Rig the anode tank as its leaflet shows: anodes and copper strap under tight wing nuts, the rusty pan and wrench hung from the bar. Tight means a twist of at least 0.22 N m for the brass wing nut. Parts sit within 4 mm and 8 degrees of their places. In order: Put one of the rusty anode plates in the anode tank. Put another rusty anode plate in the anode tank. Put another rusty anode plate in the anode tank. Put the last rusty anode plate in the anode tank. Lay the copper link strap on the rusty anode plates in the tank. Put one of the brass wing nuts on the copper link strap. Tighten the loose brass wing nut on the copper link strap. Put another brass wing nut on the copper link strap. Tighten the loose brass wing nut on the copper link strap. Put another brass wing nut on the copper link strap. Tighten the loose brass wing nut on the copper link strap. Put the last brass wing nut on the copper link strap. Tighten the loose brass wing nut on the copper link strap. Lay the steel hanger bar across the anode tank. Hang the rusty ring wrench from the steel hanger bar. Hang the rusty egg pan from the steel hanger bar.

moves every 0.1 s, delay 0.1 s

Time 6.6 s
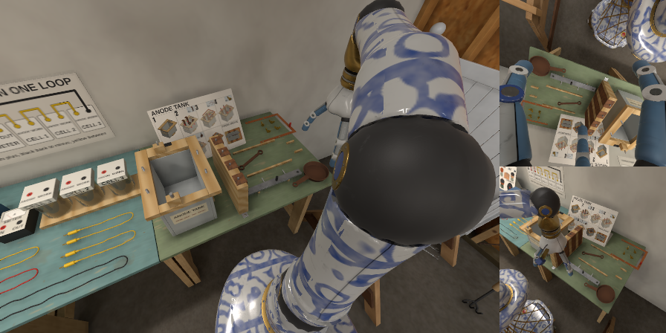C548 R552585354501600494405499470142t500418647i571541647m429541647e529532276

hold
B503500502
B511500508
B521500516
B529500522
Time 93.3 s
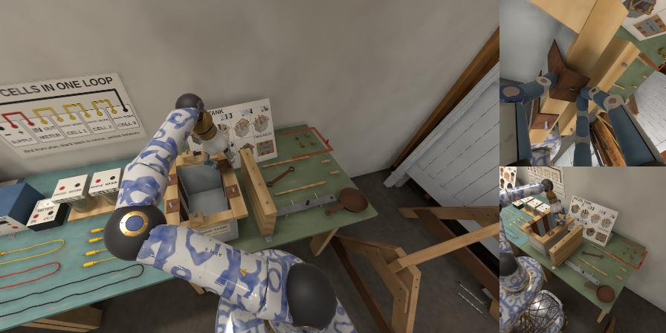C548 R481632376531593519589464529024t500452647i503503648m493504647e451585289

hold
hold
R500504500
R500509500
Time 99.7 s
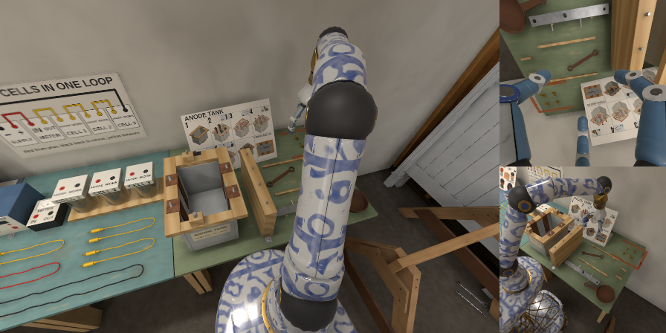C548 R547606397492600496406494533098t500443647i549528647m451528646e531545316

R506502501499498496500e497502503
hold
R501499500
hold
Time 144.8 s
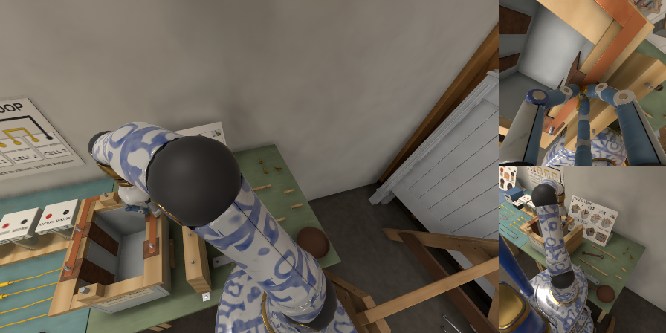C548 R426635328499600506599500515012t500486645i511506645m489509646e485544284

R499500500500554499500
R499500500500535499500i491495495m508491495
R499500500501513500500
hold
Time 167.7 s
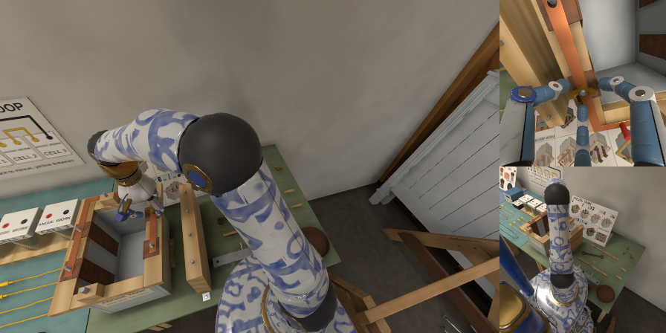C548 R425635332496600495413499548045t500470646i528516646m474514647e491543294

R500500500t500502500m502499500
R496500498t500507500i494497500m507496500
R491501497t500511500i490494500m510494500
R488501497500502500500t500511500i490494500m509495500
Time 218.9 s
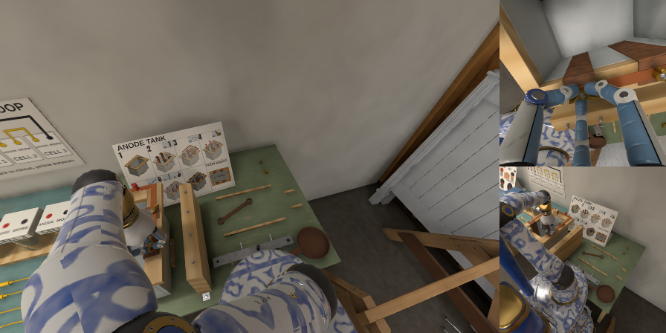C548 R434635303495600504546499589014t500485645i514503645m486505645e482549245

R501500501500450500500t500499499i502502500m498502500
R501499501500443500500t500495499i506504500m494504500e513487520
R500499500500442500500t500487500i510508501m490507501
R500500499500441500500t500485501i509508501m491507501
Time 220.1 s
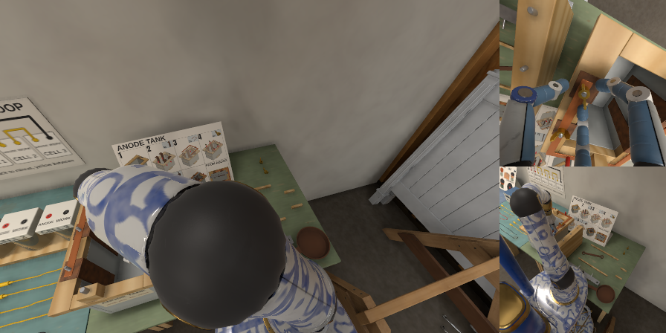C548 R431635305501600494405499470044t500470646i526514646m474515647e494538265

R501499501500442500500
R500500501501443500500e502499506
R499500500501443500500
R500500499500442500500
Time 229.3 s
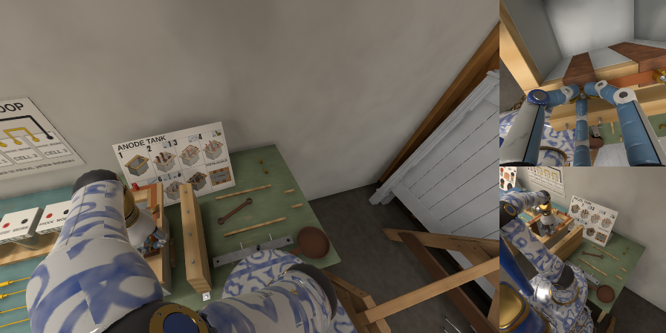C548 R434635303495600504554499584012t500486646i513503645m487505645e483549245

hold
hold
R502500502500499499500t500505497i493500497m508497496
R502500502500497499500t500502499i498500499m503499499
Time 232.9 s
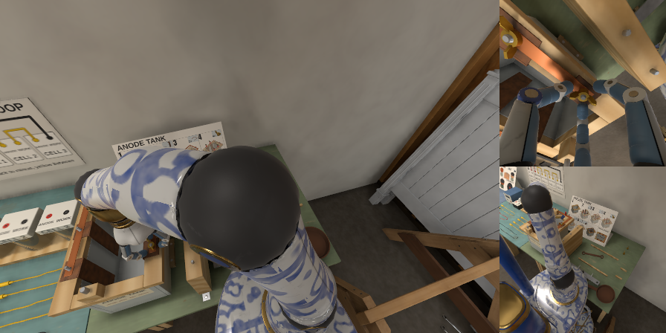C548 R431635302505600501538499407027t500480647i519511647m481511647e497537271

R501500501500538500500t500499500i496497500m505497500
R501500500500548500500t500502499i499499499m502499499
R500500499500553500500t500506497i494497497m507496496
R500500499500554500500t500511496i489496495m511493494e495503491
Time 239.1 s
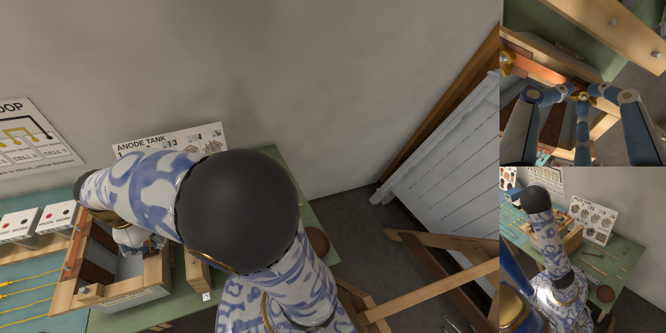C548 R431636303506600499508499400018t500481645i513507644m486509645e497537271

R500499501500560500500m508494496
R500499501500560500500e495502491
R499500501500559500500i491499496
R499500501500559500500
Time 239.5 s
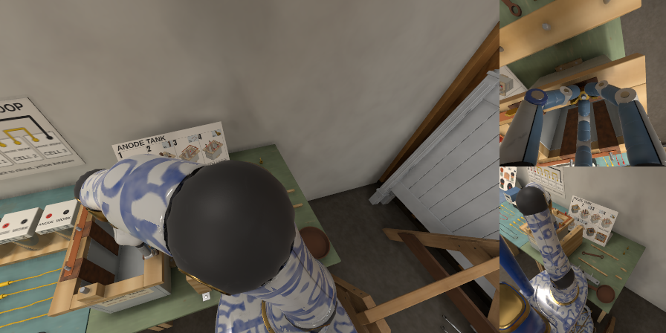C548 R431636304504600495429499430013t500487644i514504644m488509644e495538267

R499500502500560500500i490501496e494503490
R499500502500560500500m505494497
R499500501500559500500
R500500502500559500500m505495497e493505486
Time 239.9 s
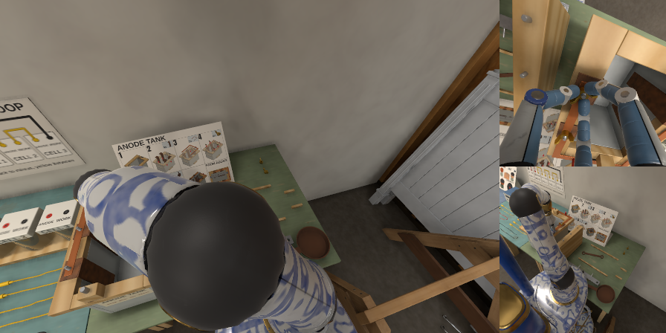C548 R432636306499600494400499510013t500486644i514503644m489508644e493539264

R500500502500560500500i490502496m505496497
R499500501501560500500i489502496
R500500502501560500500e490508481
R500500502500559500500t500503498i490503497
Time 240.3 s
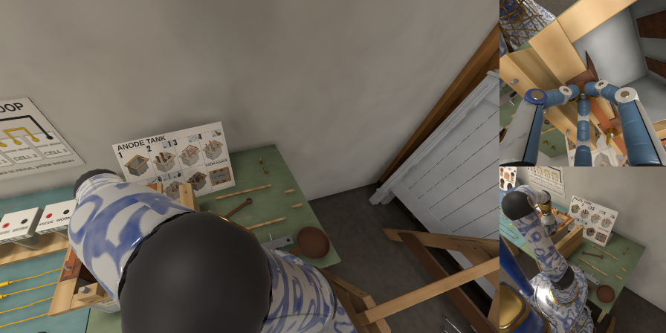C548 R434636305495600497444499583013t500486644i514503644m488508644e490542256

R500500502500559500500e487511479
R501500502500560500500
R501500502501560500500e486516477
R501500502501556500500m506497497
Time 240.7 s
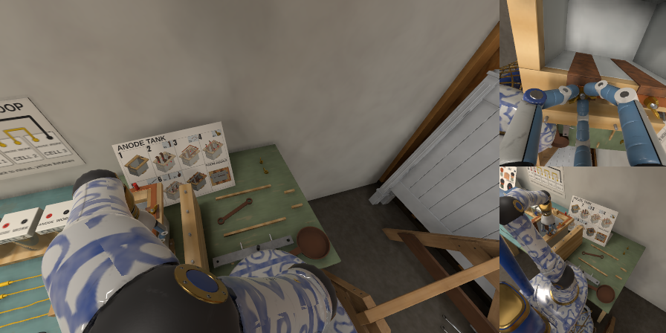C548 R434636304495600502528499596013t500485644i513503644m488508644e484547248

R501499501500535500500
R501499501500513500500
R501500502
hold
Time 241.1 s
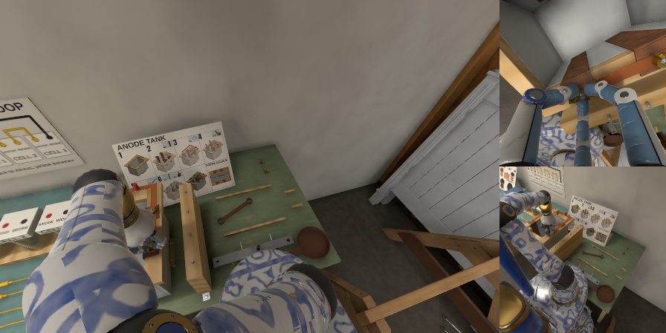C548 R434635303496600505565499576013t500485644i513503644m487508644e482549244

Rt500503499i495501498m505498498
R501500501500499500500t500501499i498501499m502499499
R501500501500496500500t500499500i501500500m500501500
R501500501500490500500t500499500i501501500m499501500
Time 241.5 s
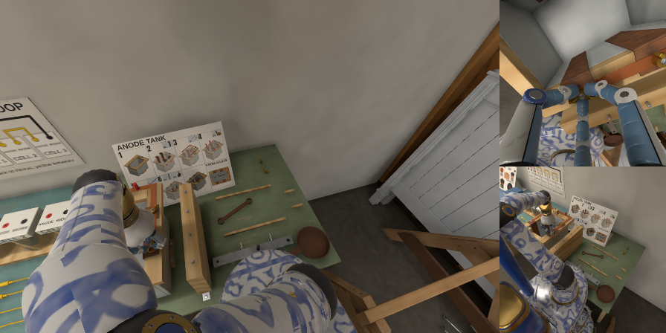C548 R434636303496600505564499577014t500485644i514503644m487508645e482549244

R500499502500482500500t500498500i502502500m498501500
R500499501500468500500t500498500i502502500m498501500e507491510
R501499501500455500500t500494500i506505501m494503500
R501499501500448500500t500487502i509508502m491505501
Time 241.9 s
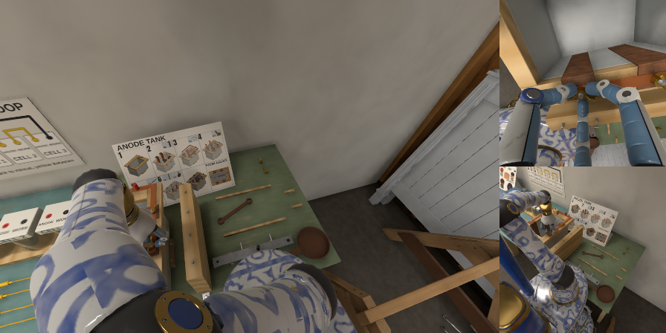C548 R434636304494600502524499597021t500481644i517505644m484509645e485546249

R501499501500447500500t500485502i509508502m491505501e512488518
R500499500500447500500t500487502i506507501m493504501
R500499500500447500500i503504501m496502501
R500498500500447500500t500502501
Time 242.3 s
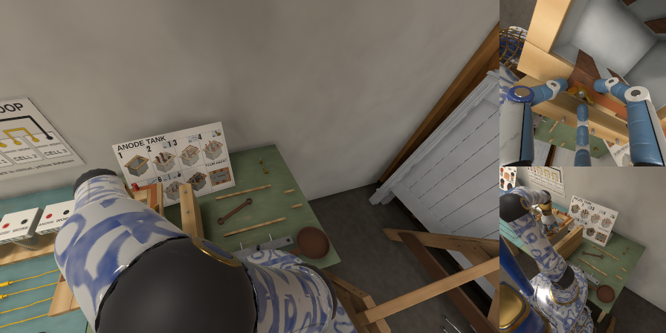C548 R434636306494600498457499590044t500466646i525513646m475514646e489542255

R500498500500448500500t500505500i501501501e508494513
R500499499500448500500
R500500499500448500500
R501499500500448500500
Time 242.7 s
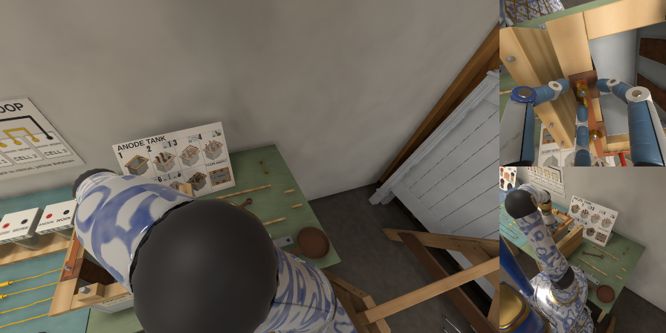C548 R432635306497600495403499525044t500470646i526515647m474515646e494539263

R501499501500451500500e505498508
R500499500500469500500
R500500500500488500500
hold
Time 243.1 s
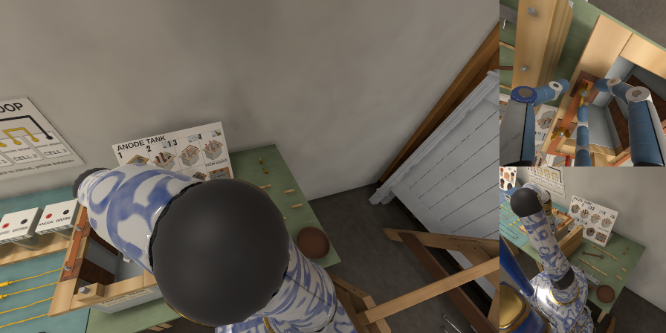C548 R431635306500600494402499478044t500470646i526515647m474515646e495538265

hold
R500499500500482500500
R500499499500463500500
R500499500500454500500
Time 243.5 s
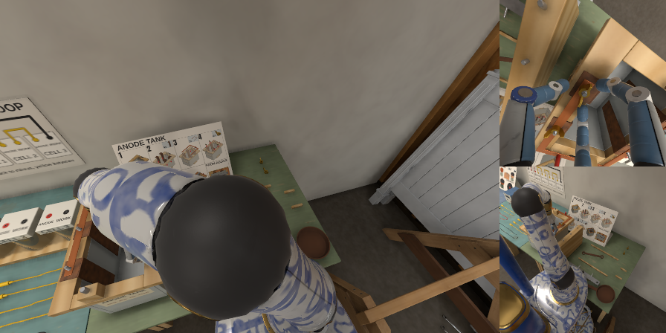C548 R431635305502600494412499453044t500470646i526515647m474515646e496538267

R500500500500453499500
R500500500500454500500e501499504
R500499500500457500500
R501499500500473500500
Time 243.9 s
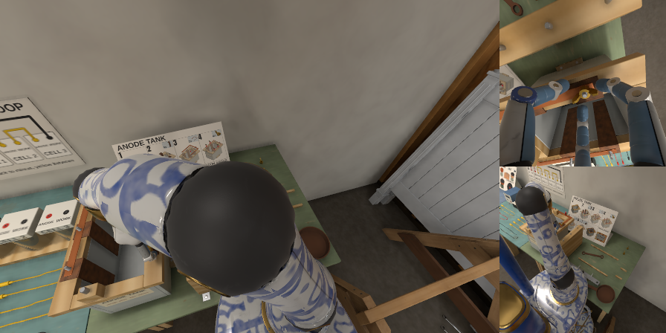C548 R431635304505600497460499408044t500470646i526515647m474515646e497537269

R500500500500490500500
R500500500
hold
R501500500500500500500t500502500i497499500m502499500
R502500495t500508500i492496500m507496500
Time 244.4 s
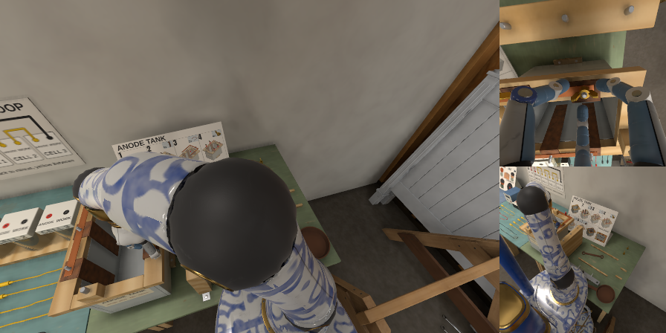C548 R431635304505600497468499405044t500470646i526515647m474515646e497537270

R503500490t500511500i489494500m510495500
R504500488500503500500t500506500i496497499m505498500
R504500488500509500500t500507497i490494495m509495496
R499499491500525500500t500499500i498499500m501499500
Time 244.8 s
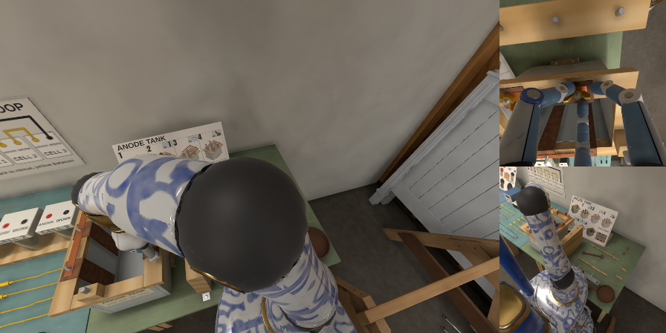C548 R432635300505600497465499406026t500479646i517510646m482511646e500536269

R493500494500541500500t500504498i495497498m505497498
R490500498500549500500t500512495i486492492m514492492e488505490
R489500501500551500500t500522489i475486482m526485482e487506489
R489500503500551500500t500523487i477487482m524486482e486507490
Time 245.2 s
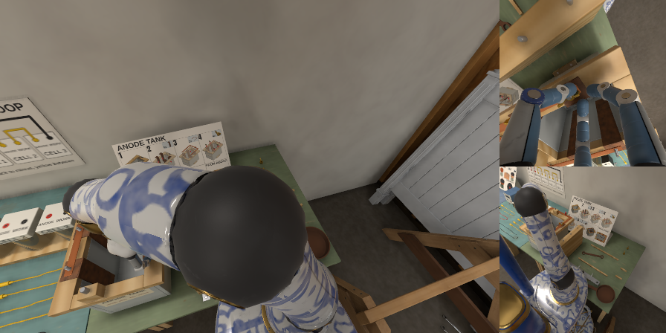C548 R430635299503600495419500442006t500484644i507504641m492504641e496538265

R490500506500551501500t500517491i485492490m515492490e486507491
R491499508500551501500t500514493i490494495m511494494e487506491
R492499509500551501500t500513494i492495496m510495494e487507491
R494500510500551501500t500511495i494496497m509496495e487508491
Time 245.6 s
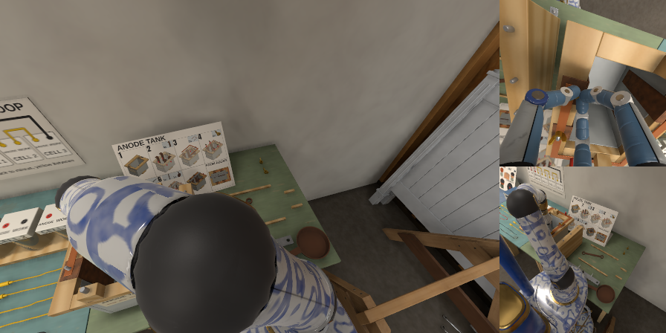C548 R427635302499600494401499514000t500487644i502501639m495502640e490541262

R496501511500551501500t500508496i499498499m505498497e487508490
R498501512500551500500t500505498i503500502m501501500
R500501512500551500500t500502499i505502503m497502502
R502501512500551500500t500501500i506504504m495503503
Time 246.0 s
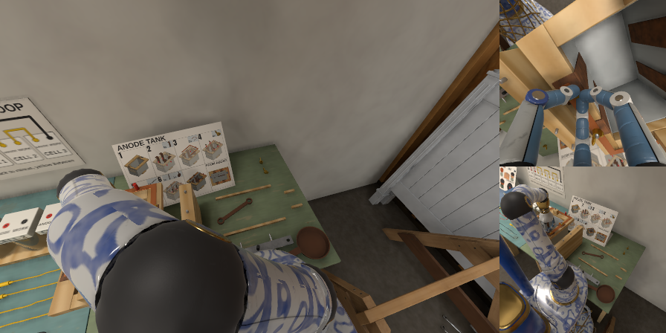C548 R427635306495600496430499572000t500486644i503502640m495502641e486543259

R504500511501550501500t500499500i507504503m494503503e490509488
R506500511501545500500t500498501i505504503m495503503e492508488
R508500509500539500500t500498501i507504503m494504503e493506490
R510501509500536500500t500499502i505503503e495505491
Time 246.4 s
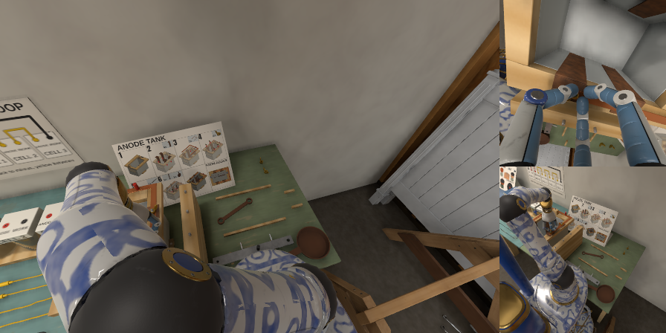C548 R430635309494600501502499600012t500483646i511506644m489506645e482547253

R511502507500535500500e496506490
R512501505500536500500
R512501504500533500500t500503499
R509501503500521499500t500505498
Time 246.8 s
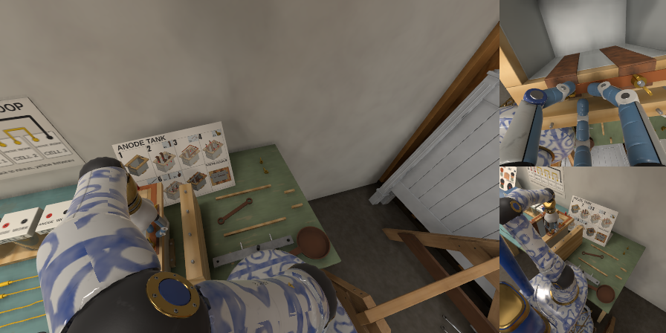C548 R434635310494600504552500585021t500478649i515508647m486509646e481549249

Rt500507497
Rt500509497
Rt500510496
Rt500511496
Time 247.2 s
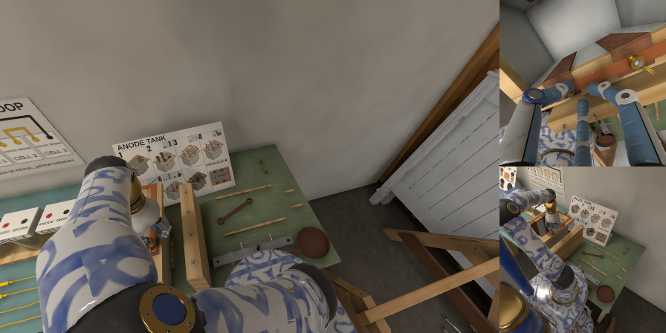C548 R435635310495600504562500578022t500477649i515508647m485509646e480549249

Rt500512496e505495505
R504501502t500513495e513487514
Rt500513495e517483521
Rt500513495e518483524
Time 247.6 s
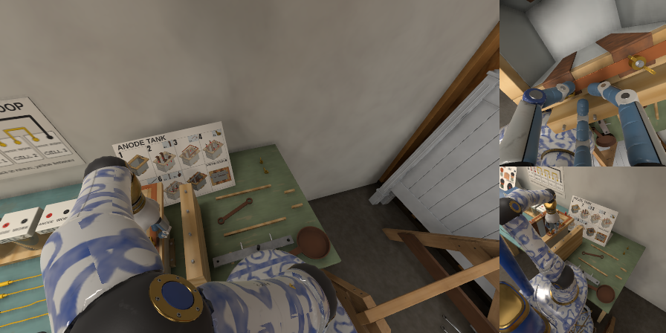C548 R436635310495600504562500578021t500479648i515508647m485509646e484545254

R504500502501500500500t500514495e518485524
R508500501501515500500t500514494e517488516
R513500499500535500500t500514494
R516500496500547499500t500515494
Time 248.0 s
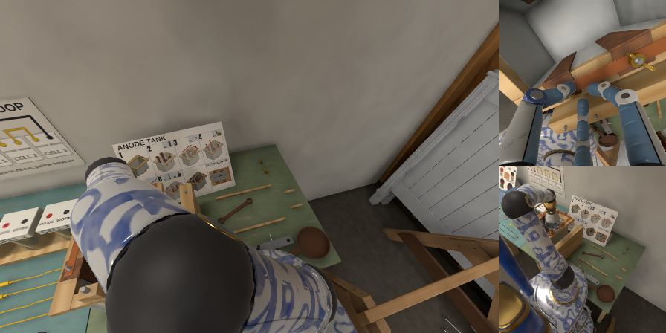C548 R436635310496600505574500567020t500480648i515508647m485509646e490541260

R516500494500550499500t500516493
R515500491500550499500
R514500488499549499500t500519492e510497492
R512500489499535499500t500521491e513494501
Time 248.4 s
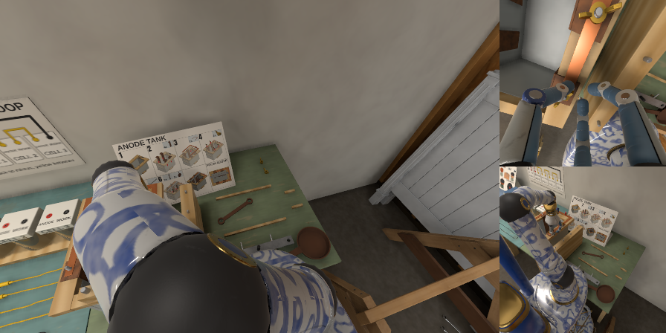C548 R439635306500600507600500500023t500476649i515508647m485509646e493541254

R510501494499515498500t500524490e508496503
R508501496t500526488e503499501
Rt500528487e502499500
Rt500529486
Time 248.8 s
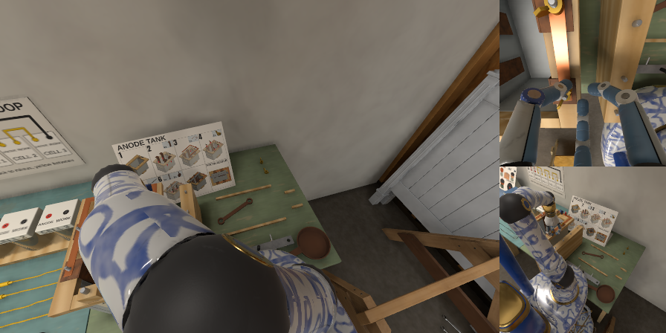C548 R440634304501600506597500477024t500474649i515508647m485509646e495540254

Rt500531485
Rt500530485i502501500m498501501
R505501499t500524485i507504500m493504500
R500501503t500521486i509505500m491505501
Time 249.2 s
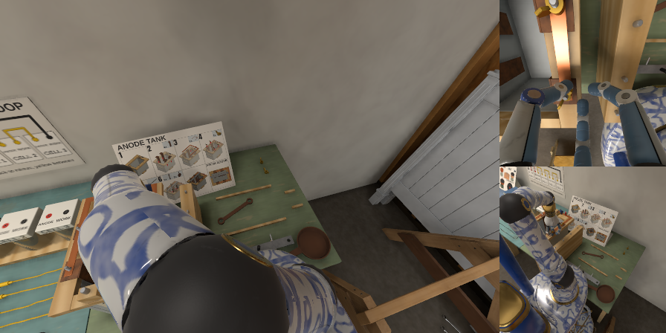C548 R439635304501600506597500477025t500477648i517510647m483510647e494540255

R499500503t500518486m492504500
Rt500514489
R504498501t500511492
Rt500509494
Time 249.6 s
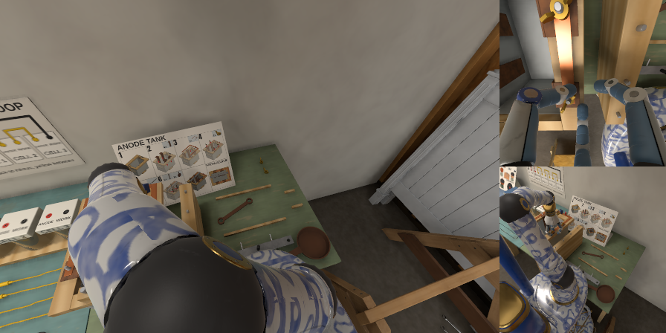C548 R438635305502600506597499477033t500481642i523513647m476514647e491542255

R504498500t500508496
R504490500t500507497
R503480500t500505498
R506473507500498500500t500504499
R509471518500495500500t500496502
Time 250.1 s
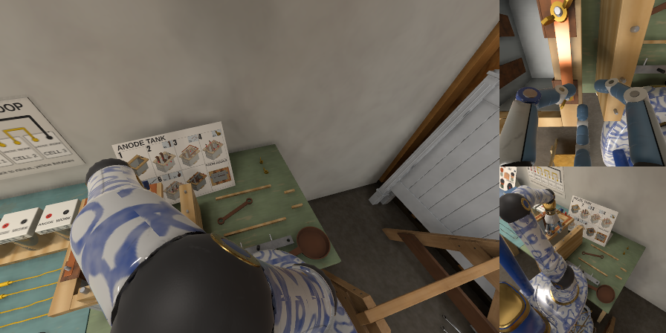C548 R438630306502600506597499478031t500485641i524514647m476514647e494540256

R514477536500490500500t500489505
R521485552500487500500t500489505
R526492559500485500500
R529497558500484500500
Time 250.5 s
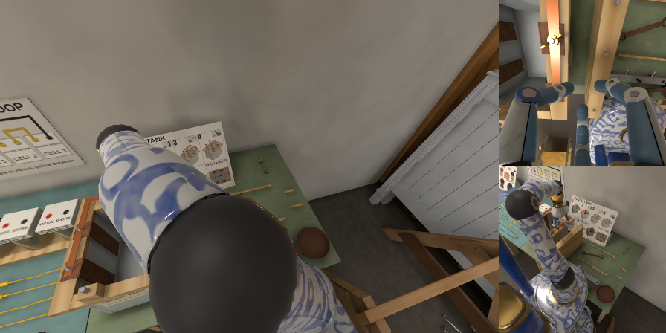C548 R444622320501600506599499490038t500475645i524514647m476514647e495538263

R534500555501484500500
R538501552501485500500
R544504547501485500500
R549506543501484500500
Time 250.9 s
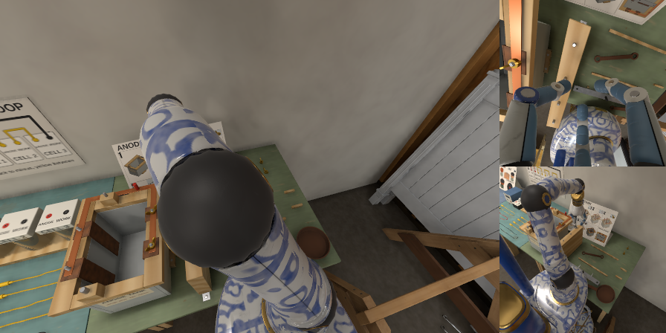C548 R461621346500600506599500515039t500473647i524514647m476514647e493539278

R553507540501484500500e503502524
R555508538501485499500
R554510537501485499500
R552511537501484500500
